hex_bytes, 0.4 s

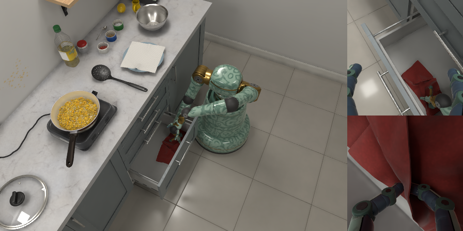R -16 1990 1015, 24 95 -18, -43 27 86, 0, tips 0 -6 95, 0 5 95. L -61 1508 842, -53 80 -28, -47 0 88, 83, tips 0 48 97, 0 -48 97. Camera 2193, -3 84 54, 100 3 0

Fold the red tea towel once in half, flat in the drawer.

7B67E87527A68427F9FFF800800800800800800800800800800800800000800800800800800800
